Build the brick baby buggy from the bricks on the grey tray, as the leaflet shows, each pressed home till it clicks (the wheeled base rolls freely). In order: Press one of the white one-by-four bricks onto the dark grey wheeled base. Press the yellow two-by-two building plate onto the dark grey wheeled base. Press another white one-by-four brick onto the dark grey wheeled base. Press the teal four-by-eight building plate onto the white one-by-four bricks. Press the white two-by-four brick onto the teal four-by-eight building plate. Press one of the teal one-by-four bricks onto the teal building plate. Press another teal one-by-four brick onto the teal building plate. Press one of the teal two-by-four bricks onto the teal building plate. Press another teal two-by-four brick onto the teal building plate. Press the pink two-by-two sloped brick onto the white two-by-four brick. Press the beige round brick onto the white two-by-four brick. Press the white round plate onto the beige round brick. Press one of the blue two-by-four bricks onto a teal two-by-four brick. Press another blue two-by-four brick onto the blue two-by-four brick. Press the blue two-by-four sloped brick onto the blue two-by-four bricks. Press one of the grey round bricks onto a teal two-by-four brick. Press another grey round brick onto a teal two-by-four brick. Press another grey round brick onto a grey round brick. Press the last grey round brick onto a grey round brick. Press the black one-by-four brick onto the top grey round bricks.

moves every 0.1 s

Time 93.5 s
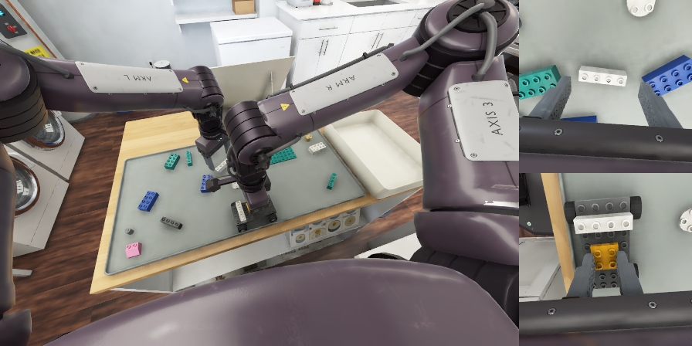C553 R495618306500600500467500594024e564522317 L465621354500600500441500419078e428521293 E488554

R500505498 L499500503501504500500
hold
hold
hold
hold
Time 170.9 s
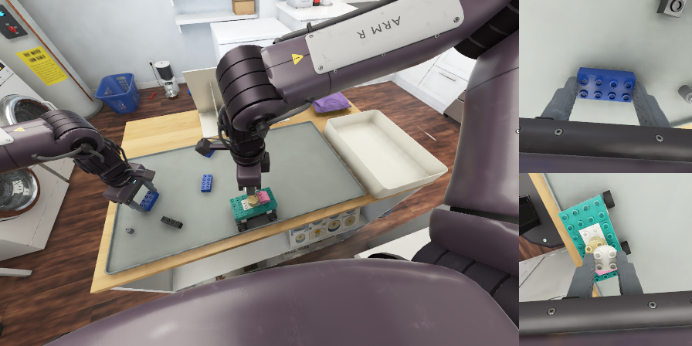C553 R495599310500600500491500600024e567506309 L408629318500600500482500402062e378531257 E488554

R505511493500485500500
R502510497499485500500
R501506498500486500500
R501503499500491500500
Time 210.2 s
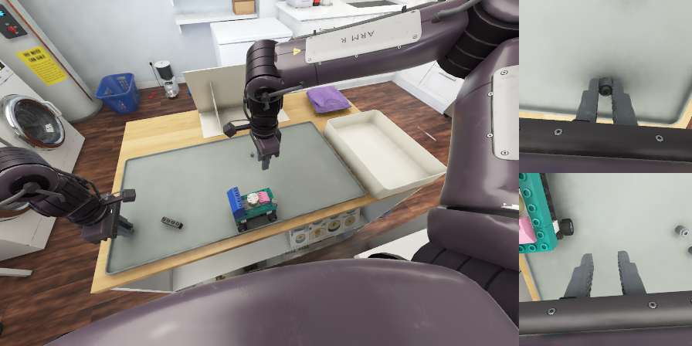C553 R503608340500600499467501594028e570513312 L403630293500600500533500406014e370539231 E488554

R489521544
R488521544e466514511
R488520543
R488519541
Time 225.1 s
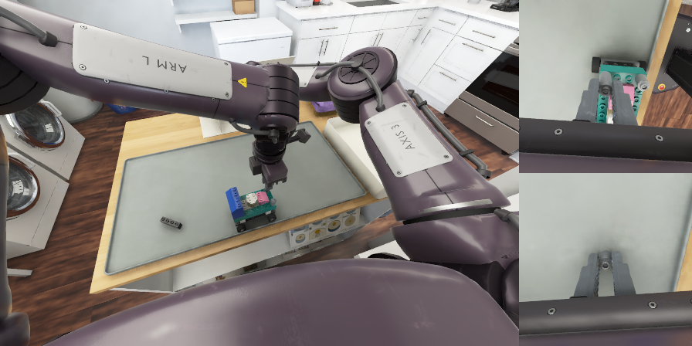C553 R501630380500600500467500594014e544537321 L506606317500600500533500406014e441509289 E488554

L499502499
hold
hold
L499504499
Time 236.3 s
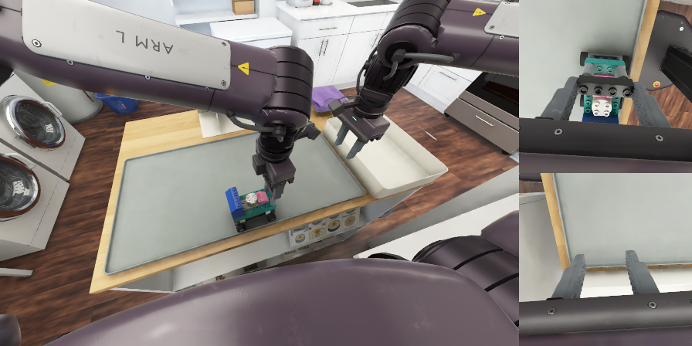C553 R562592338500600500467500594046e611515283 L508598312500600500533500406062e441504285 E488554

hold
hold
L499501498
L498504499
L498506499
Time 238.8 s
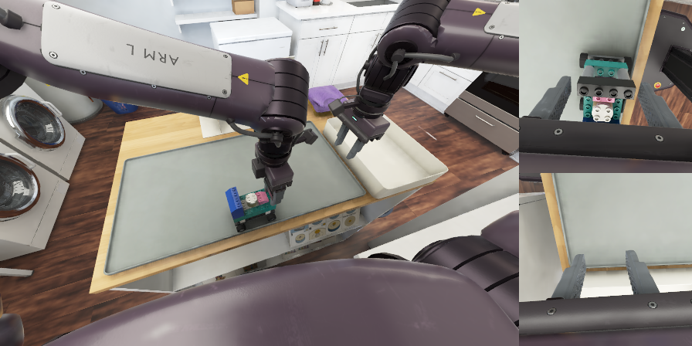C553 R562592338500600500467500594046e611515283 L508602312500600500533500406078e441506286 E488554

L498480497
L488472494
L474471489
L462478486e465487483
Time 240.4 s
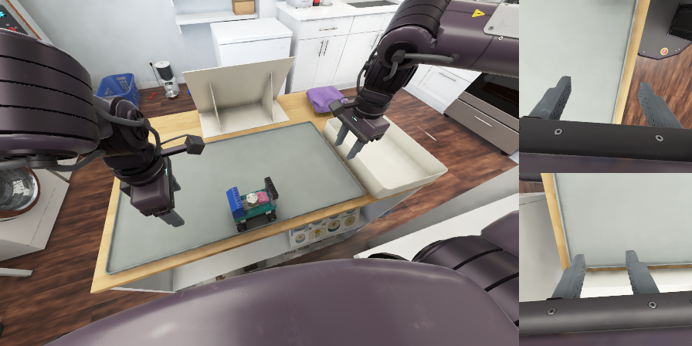C553 R562592338500600500467500594046e611516283 L454589294500600500533500406078e392503254 E488554

hold
hold
hold
hold
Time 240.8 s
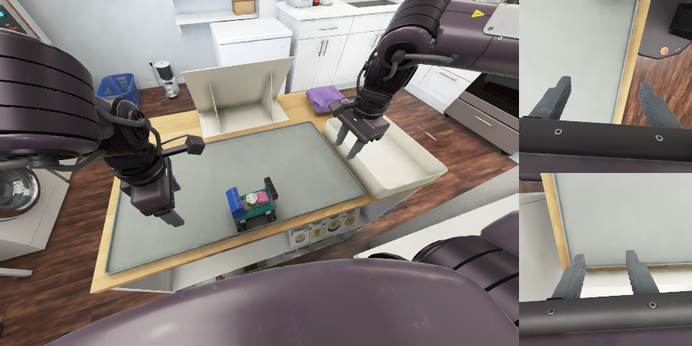C553 R562592338500600500467500594046e611516283 L454589294500600500533500406078e392503254 E488554

hold
hold
hold
hold
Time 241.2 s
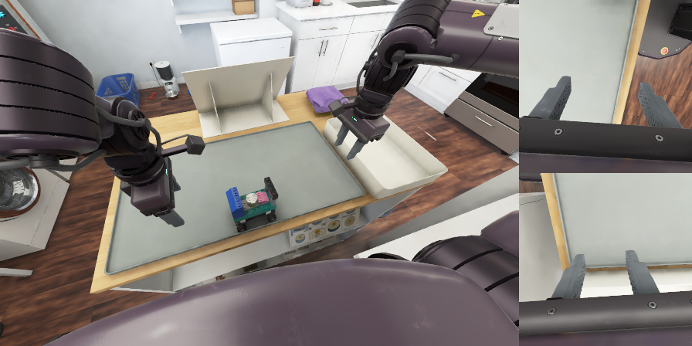C553 R562592338500600500467500594046e611516283 L454589294500600500533500406078e392503254 E488554

hold
hold
hold
hold
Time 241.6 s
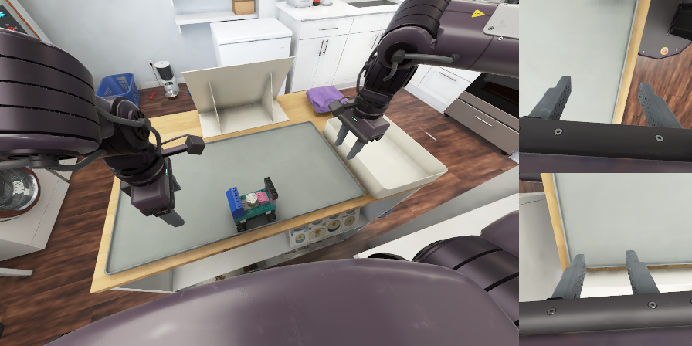C553 R562592338500600500467500594046e611516283 L454589294500600500533500406078e392503254 E488554

done
